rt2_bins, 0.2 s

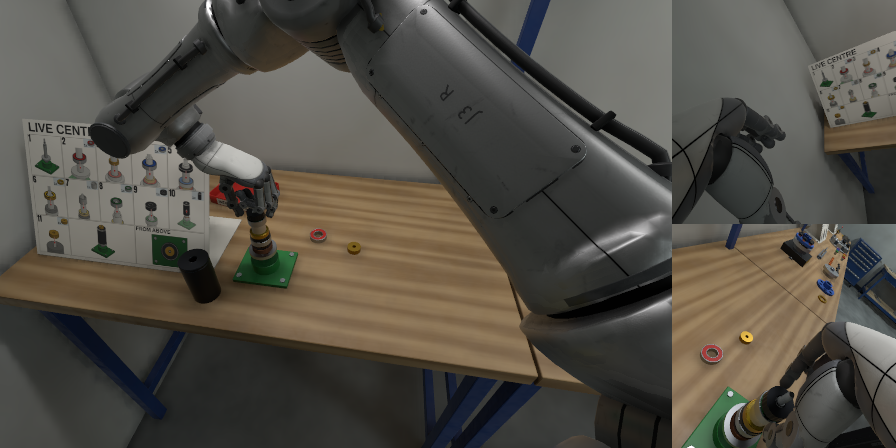R 635 -46 168, 0 0 -100, -43 -90 0, 25, tips 14 22 134, 17 79 135, 7 47 80, -11 43 72. L 460 524 501, 0 0 -100, -100 0 0, 104, tips 9 10 133, 25 -112 135, 7 -113 135, -11 -113 131. Base. Head -20 41. Camera 134 -25 557, 70 -26 -66, -34 -94 0

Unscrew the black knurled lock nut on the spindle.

0 128 128 128 128 128 128 211 129 133 128 128 123 128 128 128 128 128 128 128 128 128 128 128 128 128 0 128 128 128 128 128 128 128 128 128 128 128 128 128 128 128 128 128
